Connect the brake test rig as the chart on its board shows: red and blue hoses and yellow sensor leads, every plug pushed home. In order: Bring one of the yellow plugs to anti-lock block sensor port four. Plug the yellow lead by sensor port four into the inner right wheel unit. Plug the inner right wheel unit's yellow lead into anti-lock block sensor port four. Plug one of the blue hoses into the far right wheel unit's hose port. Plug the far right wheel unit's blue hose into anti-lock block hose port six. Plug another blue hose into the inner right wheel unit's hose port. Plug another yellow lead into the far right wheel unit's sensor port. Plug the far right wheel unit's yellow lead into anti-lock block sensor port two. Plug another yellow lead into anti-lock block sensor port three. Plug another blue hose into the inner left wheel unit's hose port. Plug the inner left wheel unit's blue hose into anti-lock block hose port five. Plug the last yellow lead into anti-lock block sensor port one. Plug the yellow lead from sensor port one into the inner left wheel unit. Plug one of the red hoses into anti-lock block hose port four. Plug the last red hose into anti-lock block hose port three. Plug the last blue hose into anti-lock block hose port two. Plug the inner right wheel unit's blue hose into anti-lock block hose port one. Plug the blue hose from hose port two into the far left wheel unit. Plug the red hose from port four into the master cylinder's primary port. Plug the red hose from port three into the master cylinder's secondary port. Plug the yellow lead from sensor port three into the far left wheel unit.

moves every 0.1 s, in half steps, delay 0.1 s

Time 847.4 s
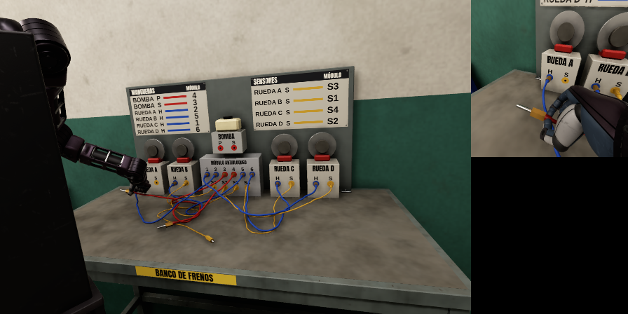C513 R391588505443581517529500596000t514530590i516546592m505538553r492535547l482534543e358519453

R468486505502500504500e481474518
R468488503e484472519
R474490502500502502500e487476513
R482492502500502502500e490484505
R488496499
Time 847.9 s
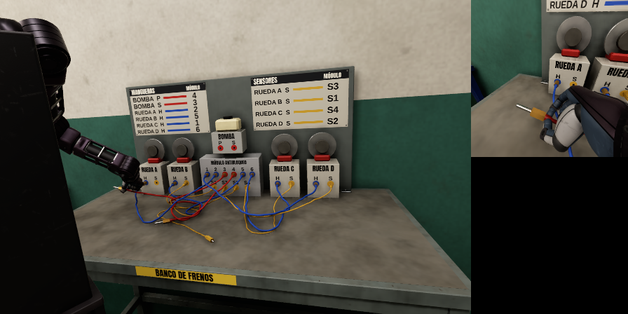C513 R384586506442579518530500595000t514530590i516546592m505538553r492535547l482534543e354512457

R494498499
hold
hold
R503490494500502500500
R507480489500506500500e495482514
